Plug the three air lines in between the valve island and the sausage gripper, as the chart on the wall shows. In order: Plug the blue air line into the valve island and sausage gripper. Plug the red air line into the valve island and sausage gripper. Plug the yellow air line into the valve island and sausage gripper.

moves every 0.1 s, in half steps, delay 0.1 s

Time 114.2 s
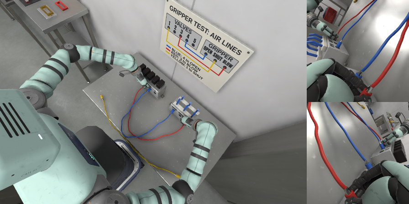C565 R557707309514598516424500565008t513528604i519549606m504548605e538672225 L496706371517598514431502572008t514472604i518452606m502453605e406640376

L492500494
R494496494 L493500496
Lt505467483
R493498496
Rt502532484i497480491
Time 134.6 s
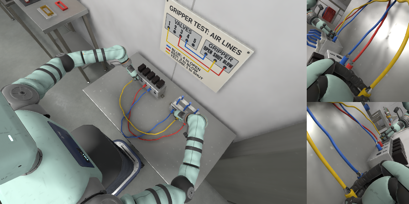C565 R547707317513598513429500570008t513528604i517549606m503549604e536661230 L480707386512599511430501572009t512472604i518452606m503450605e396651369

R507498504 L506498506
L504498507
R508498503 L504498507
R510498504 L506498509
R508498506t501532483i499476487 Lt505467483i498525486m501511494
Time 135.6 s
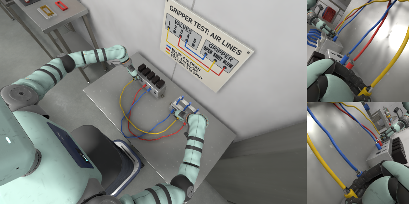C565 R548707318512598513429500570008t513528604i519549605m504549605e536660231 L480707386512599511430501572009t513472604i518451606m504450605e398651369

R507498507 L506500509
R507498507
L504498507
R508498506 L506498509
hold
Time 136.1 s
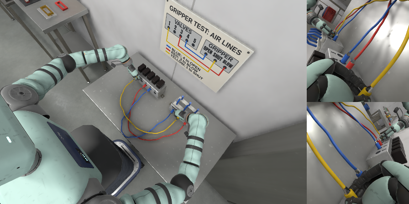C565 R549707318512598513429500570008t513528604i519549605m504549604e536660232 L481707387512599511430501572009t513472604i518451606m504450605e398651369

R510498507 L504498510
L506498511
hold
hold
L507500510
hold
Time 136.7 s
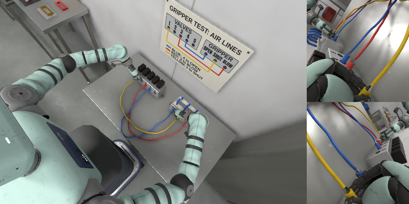C565 R549707318512598513429500570008t514528604i519549605m504549604e536660232 L481707387512599511430501572009t514471604i518451606m504450605e399651369

hold
hold
R506498506 L504498507
R503498503 L501498504
R501498501 L501500501
R500498500 L499498499
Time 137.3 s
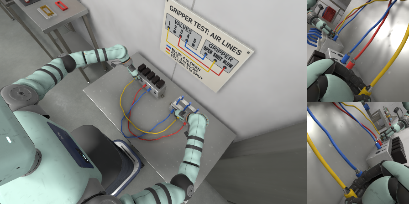C565 R549707318513598513429500570008t514528604i519549605m504549604e536660232 L481707387512599511430501572008t514471604i518451606m504450605e398651369

R497498497 L497498497
R496498496 L496498496
R496498496
R494498494 L494498494
hold
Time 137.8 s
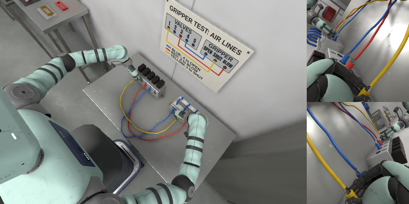C565 R548708318513598513429500570008t513528604i518549605m503549604e536661230 L481707386512599511430501572008t513471604i518451606m504450605e397651369

R494496494 L494498494
hold
L496496496
Rt504532484i498477488
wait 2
R497496497 L497496497
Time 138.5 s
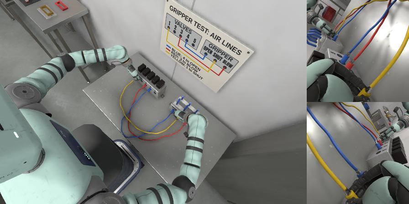C565 R548708318513598513429500570008t511528604i517548605m503549604e536661229 L481707386512599511430501571008t512471604i517451606m504450605e396651369

hold
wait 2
Rt503521492i499485494m501493497 Lt503479492i499517493m500507497
Rt500504499i500497499m500499499 Lt500496499i500503499m500501500
Rt500499500i500501500m500501500 Lt500501500i500499500m500499500
Rt500499500i501501500m500501500 Lt500501500i500498500m500498500
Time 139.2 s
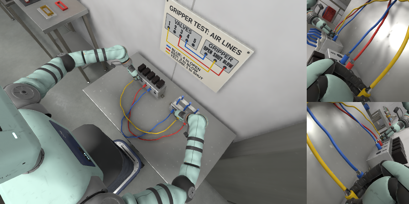C565 R548708318513598513429500570011t511527604i516549606m503550605e536661230 L481707386512599511430501572011t511473604i517450606m504450605e396651369

Rt500499500i500502500m500502500 Lt501501500i500498500m500498500
Rt500498500i500502500m500503500 Lt501502500i500498500m500498500
Rt501495499i500507499m500506500 Lt501507499i500492499m500493500
Rt501496500i501506500 Lt501506500i500494499
Ri501504500 Lt501504500m500496500
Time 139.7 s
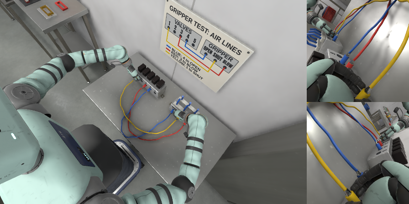C565 R548707318513598513429500570020t511523604i517554605m503555605e536661230 L480707386512599511430501572021t512478604i517444606m504444605e396651369

Rt501500500 Lt500501500
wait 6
R497494497 L497494497
R494490494 L496488493
R492482491 L492482491
R489474491 L490476490
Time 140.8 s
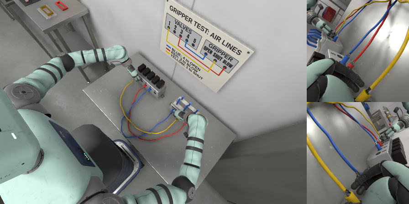C565 R547706317513598513429500570023t512522604i518557605m503557605e537660228 L480706386512599511430501572026t512480604i517442605m504442605e394650370

R487470490 L489470489
R490468487 L486466488
R492472489 L489468489
R493476493 L493476490
R496482496 L494484494
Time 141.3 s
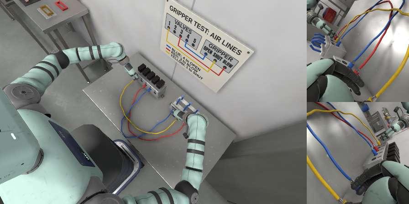C565 R545700315513598513429500570023t512522604i518557605m503557605e539658225 L477699383512599511430500572026t512480604i517442605m504442605e390647371

hold
hold
R497494494t500498501i500502500m500502501 L497494497t500502500i500498500m500498500
R497490489t500492501i500508500m500508501 L493490496500498500500t500508500i500492500m500492500
R497484483500502500500t500487500i500513500m500513500 L487484493t500513500i500487500m500487500
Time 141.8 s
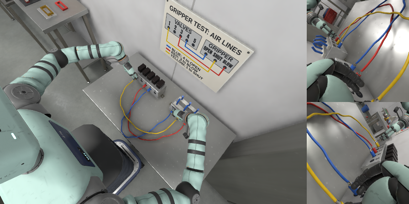C565 R544697314513598513429500570024t512521604i518557605m503557605e539657224 L477697383512599511430501572026t512480604i517441605m504441605e389646372

R497478477500504500500t500483500i500517500m500517500 L483478491500496500500t500517500i500483500m500483500
R498470469500506500500t500482500i500518500m500518500 L476472490500496500500t500518500i500482500m500482500
R499464462500506500500t501482499i500518499m500518500 L470466490500494500500t501518500i500483499m500482500
R499464459500506500500t501485498i500513498m500514499 L469464488500494500500t501514499i500488499m500487500
R496464459500506500500 L469462488500494500500t500508499
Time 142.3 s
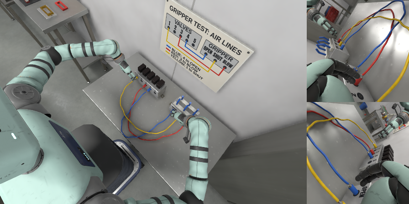C565 R544690306514598513432500573075t513496605i518584605m503584606e542653214 L470690381512599512427500568078t513505604i518415605m504415606e380641373

R498464460499506501500i500503499m500504500 L468462490500494500500
R499464462499506501500 L468464490499496499500
R499464462499506501500 L469464491499494499500
R498464460499506501500 L469464491500494500500
R496464459500506503500 L468464490499494501500
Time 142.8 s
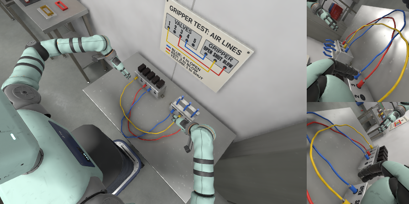C565 R544681295514598511437500578081t513490603i518589604m503590605e543647202 L462680378512598513423501564081t513510603i518411604m504411605e369634372

R499462459501506501500 L468462490499494501500
R501462460500506500500 L468464490500494500500
R500464463499506501500 L470466490500494500500
R500470469499504501500 L476470493
R500476475499504501500 L480476494500498500500
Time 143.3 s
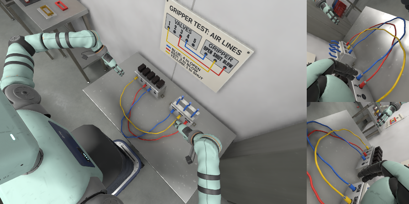C565 R543672286514598511441500581081t513489603i518589604m503590605e543640193 L454671376511598514419501559081t513510603i518411604m504411605e361627370

R500482483 L487484496
R500490489 L492490497499498501500
R500494494 L494494497
hold
hold
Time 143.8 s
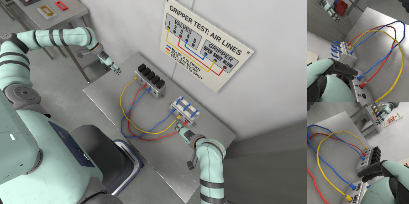C565 R544668282514598510443500582081t513489603i518589604m503590605e543636190 L451668375510599513418500558081t513510603i518411604m504411605e358623369

hold
hold
hold
hold
hold
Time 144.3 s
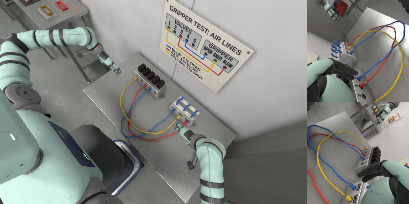C565 R544668282514599510443500582081t513489603i518589604m503590605e543636190 L451668375510599513418500558081t513510603i518411604m504411605e358623369

hold
hold
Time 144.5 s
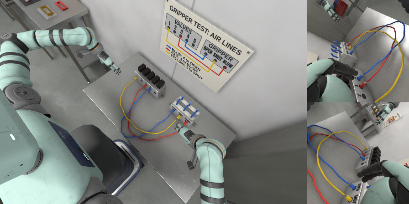C565 R544668282514599510443500582081t513489603i518589604m503590605e543636190 L451668375510599513418500558081t513510603i518411604m504411605e358623369

hold
hold
hold
hold
hold
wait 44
done
